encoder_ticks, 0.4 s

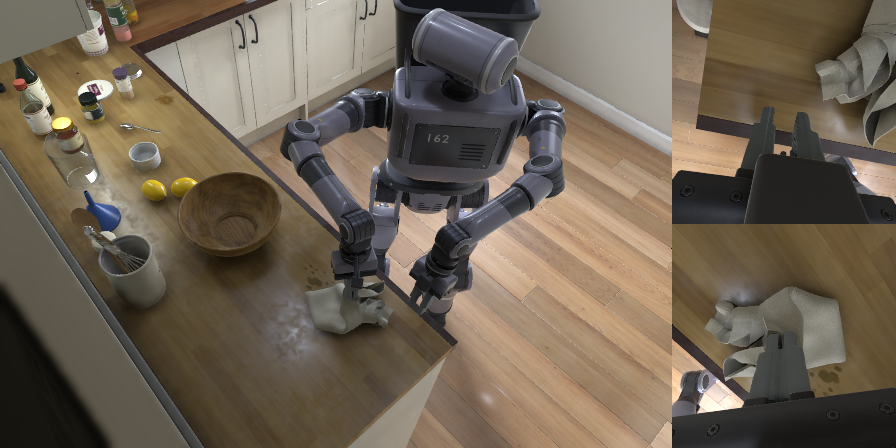R joints 110 33 -108 70 -77 83 19, 575 -254 140, 15 -1 -99, 26 -96 5, 3. L joints 103 -10 -111 48 -68 62 -167, 569 -90 89, 25 -24 -94, -68 -74 0, 20. Torso joints 388. Camera 1218 -272 1193, -62 -2 -78, -7 100 2
3305,2427,814,2848,1174,2989,2266,3,3224,1934,780,2599,1270,2751,145,20,388

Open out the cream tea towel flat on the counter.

3411,2526,834,2984,1161,3032,2370,4,3224,1933,780,2598,1270,2751,145,20,388
